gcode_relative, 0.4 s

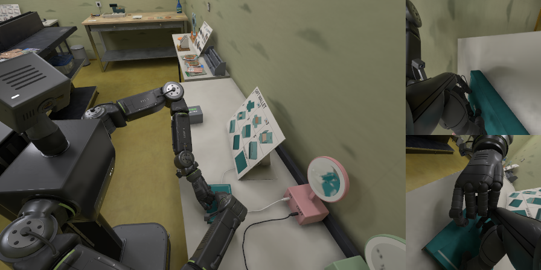R 515 -14 24, 0 0 -100, -7 100 0, 32, tips 13 9 91, 13 70 91, 5 36 63, -8 34 55, -18 33 50. L 489 16 42, 67 -2 -74, 3 100 0, 32, tips 13 -9 91, 13 -69 92, 5 -36 63, -8 -33 56, -17 -33 50. Base. Camera 428 -382 759, 5 74 -67, 100 -6 0

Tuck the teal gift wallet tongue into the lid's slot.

T1 G91 G1 X3.4 Y-19.6 Z60.9 A1.5 B0.0 C-6.4 S32.7
T1 M100 (thumb) -1.0 0.3 0.5
T2 G91 G1 X-15.5 Y39.7 Z49.0 A-1.5 B5.4 C3.2 S31.7
